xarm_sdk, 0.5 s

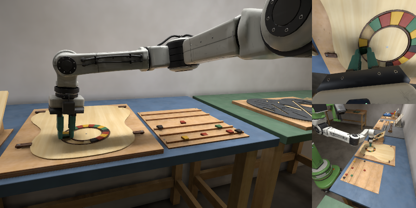R 813 319 24, -1 10 -99, 12 -99 -10, 22. Base. Camera 167 315 295, 87 -42 -27, -43 -90 4
arm.set_servo_cartesian([812.9, 318.7, 24.0, -174.2, -0.1, 6.9])
arm.set_gripper_position(195)
base.move(0.0, 0.0, 0.0)

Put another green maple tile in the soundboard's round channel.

arm.set_servo_cartesian([830.2, 319.4, 23.5, -174.2, 0.0, -7.1])
arm.set_gripper_position(112)
base.move(0.0, -0.1, 0.0)
